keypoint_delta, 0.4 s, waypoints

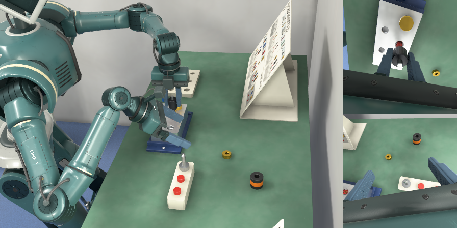R -31 764 998, 76 64 12, 15 0 -99, 110. L -60 818 1221, 0 100 0, 98 0 -17, 28. Base. Camera 1799, -5 58 82, 100 8 0

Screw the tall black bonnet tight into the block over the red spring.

R500501499499498502501498502 L499508500490500502512499499 B500500500
